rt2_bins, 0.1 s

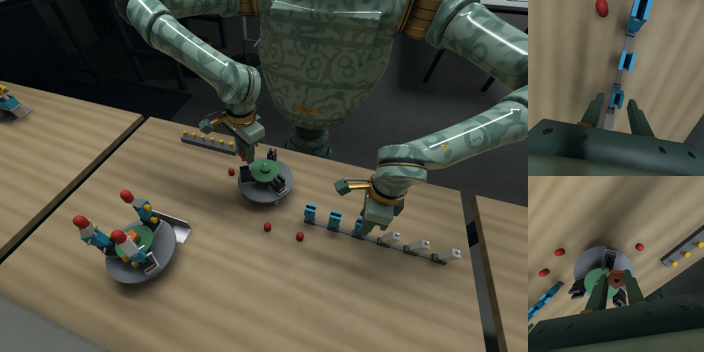R 424 -101 138, 0 -1 -100, -50 -87 1, 28. L 482 232 78, 0 0 -100, -100 -1 0, 41. Base. Camera 825 109 615, -58 -23 -79, -35 94 -2

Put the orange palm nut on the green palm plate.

0 126 140 128 128 128 128 254 128 128 127 128 128 128 159 128 128 128
